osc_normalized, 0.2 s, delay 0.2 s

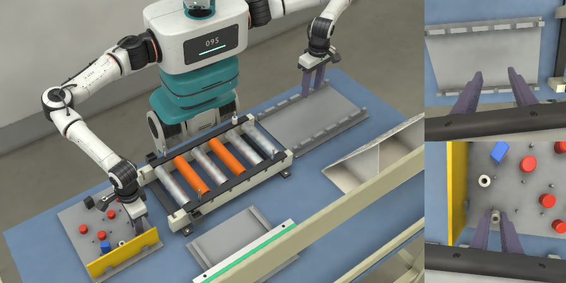R 458 -446 25, 0 0 -100, -100 -8 0, 19. L 331 296 159, 0 0 -100, 16 -99 0, 52. Base. Camera 1257 -589 1248, -60 31 -74, 48 88 -2

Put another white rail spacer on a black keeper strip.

[0.000, 0.002, 0.167, 0.000, 0.000, 0.000, 0.85, 0.000, 0.000, 0.000, 0.000, 0.000, 0.000, 0.20, 0.000, 0.000, 0.000]
